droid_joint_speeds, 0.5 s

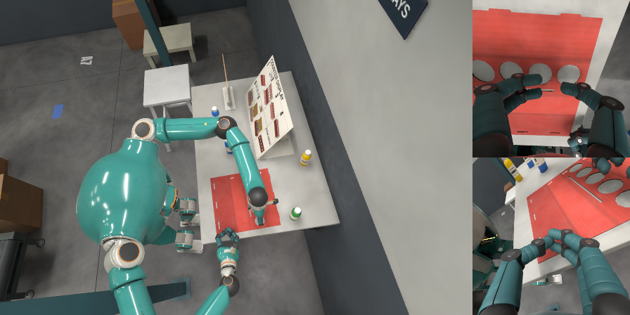R joints 74 85 -71 118 149 -41 27, 388 -119 860, -12 86 -49, 91 -10 -40, 0, tips 0 -4 141, 12 3 144, -12 3 144. L joints 116 31 -84 78 -84 82 -9, 524 -34 854, 0 0 -100, 17 -99 0, 25, tips 0 22 129, 12 -20 130, -12 -20 130. Torso joints 404. Base. Camera 516 -282 1928, -8 43 -90, 100 1 -8

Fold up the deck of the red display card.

[-0.06, -0.08, -0.02, -0.04, -0.05, 0.04, -0.04, 0.97, 0.000, -0.001, 0.000, 0.000, 0.000, 0.000, 0.000, 0.000, 0.000, -0.09, -0.05, -0.05, -0.04, -0.07, -0.09, 0.00, 0.80, 0.000, 0.000, 0.000, 0.000, 0.000, 0.000, 0.000, 0.000, 0.000, 0.000, 0.000, 0.000, 0.000]
